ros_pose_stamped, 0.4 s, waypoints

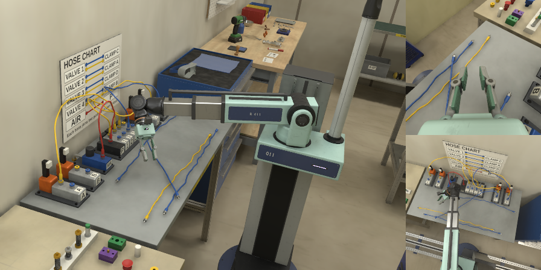R 357 -515 135, 58 52 -63, 66 -75 -1, 26. Base. Camera 1712 34 1020, -86 -22 -46, -30 94 12
pose: {position: {x: 0.3572, y: -0.5148, z: 0.1352}, orientation: {x: -0.845, y: -0.318, z: -0.401, w: 0.154}}
gripper: {position: 0.0261}
base: {forward: 0.0000, left: 0.0000, turn_left: 0.000}

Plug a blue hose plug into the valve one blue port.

pose: {position: {x: 0.3664, y: -0.5120, z: 0.0728}, orientation: {x: -0.834, y: -0.300, z: -0.436, w: 0.156}}
base: {forward: -0.0002, left: 0.0000, turn_left: 0.000}
